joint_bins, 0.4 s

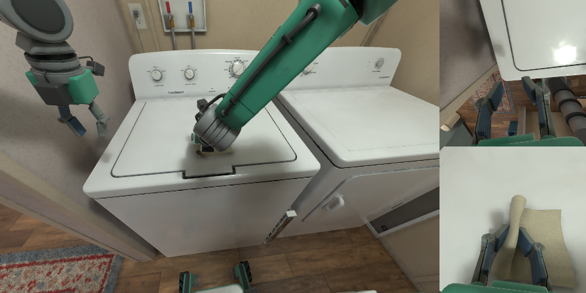R joints 134 -3 43 117 -125 -43 -36, 510 -3 967, 69 17 -70, 2 -98 -21, 15. L joints 158 14 25 111 -36 -62 39, 440 252 1083, 0 18 -98, 0 -98 -18, 34. Torso joints 292. Base. Head -8 44. Camera 125 -10 1300, 71 -10 -70, -14 -99 0

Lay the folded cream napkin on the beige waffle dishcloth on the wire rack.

128 128 128 127 129 129 127 0 128 128 128 128 128 128 128 75 128 128 128 128 128 128
